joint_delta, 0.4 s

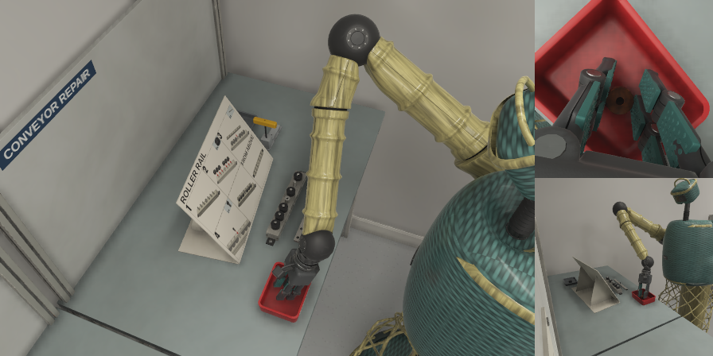R joints 122 -1 52 130 65 39 94, 463 175 894, 23 24 -94, 71 -70 -1, 28. Torso joints 665. Base. Camera 141 669 2128, 37 -50 -78, -82 -58 -2

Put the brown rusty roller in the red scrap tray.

R500500500500500500499514 B500500500
